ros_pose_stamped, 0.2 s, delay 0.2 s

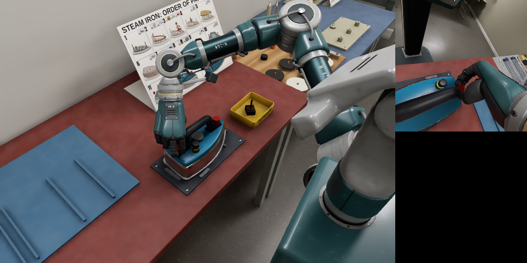R 439 -89 103, 1 0 -100, -58 82 0, 10, tips 15 32 124, 24 55 125, 6 58 125, -10 42 59, -22 41 54. Base. Camera 113 308 707, 38 -57 -72, -83 -56 0
pose: {position: {x: 0.4389, y: -0.0889, z: 0.1032}, orientation: {x: -0.302, y: 0.953, z: 0.001, w: 0.003}}
gripper: {position: 0.0097}
thumb: {thumb_x: 0.0149, thumb_y: 0.0316, thumb_z: 0.1241}
index: {index_x: 0.0237, index_y: 0.0546, index_z: 0.1249}
middle: {middle_x: 0.0059, middle_y: 0.0581, middle_z: 0.1251}
ring: {ring_x: -0.0097, ring_y: 0.0419, ring_z: 0.0593}
little: {little_x: -0.0219, little_y: 0.0405, little_z: 0.0539}
base: {forward: 0.0000, left: 0.0000, turn_left: 0.000}

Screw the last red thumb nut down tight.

pose: {position: {x: 0.4387, y: -0.0882, z: 0.1037}, orientation: {x: -0.302, y: 0.953, z: -0.001, w: 0.002}}
gripper: {position: 0.0250}
thumb: {thumb_x: 0.0148, thumb_y: 0.0263, thumb_z: 0.1239}
index: {index_x: 0.0236, index_y: 0.0665, index_z: 0.1252}
middle: {middle_x: 0.0059, middle_y: 0.0660, middle_z: 0.1254}
ring: {ring_x: -0.0098, ring_y: 0.0401, ring_z: 0.0655}
little: {little_x: -0.0213, little_y: 0.0395, little_z: 0.0593}
base: {forward: 0.0001, left: 0.0001, turn_left: 0.001}
